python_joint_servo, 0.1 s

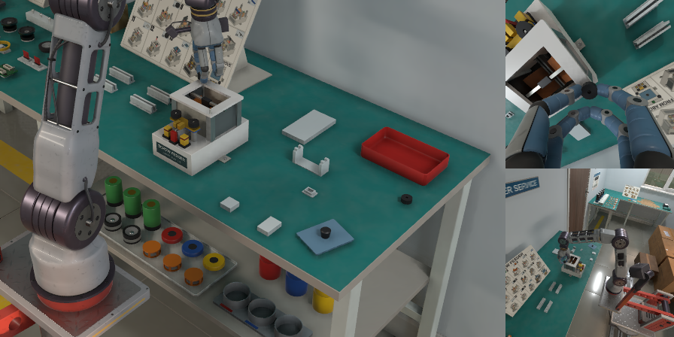R joints -10 13 96 -3 68 -44, 829 79 152, 6 -4 -100, 57 82 0, 17, tips 18 -17 146, 18 17 147, -18 5 142, -18 -5 142. Torso joints 156. Base. Camera -389 -1053 1100, 62 51 -59, 64 -76 2
arm.servo_j([-0.176, 0.233, 1.675, -0.052, 1.180, -0.766])
arm.gripper.move(0.017)
arm.move_thumb(0.018, -0.017, 0.146)
arm.move_index(0.018, 0.017, 0.147)
arm.move_middle(-0.018, 0.005, 0.142)
arm.move_ring(-0.018, -0.005, 0.142)
torso.move(0.156)
base.move(0.000, 0.000, 0.000)

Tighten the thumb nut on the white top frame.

arm.servo_j([-0.175, 0.232, 1.673, -0.061, 1.192, -0.589])
arm.gripper.move(0.002)
arm.move_thumb(0.018, 0.010, 0.133)
arm.move_index(0.018, -0.020, 0.126)
arm.move_middle(-0.018, -0.018, 0.128)
arm.move_ring(-0.018, 0.019, 0.127)
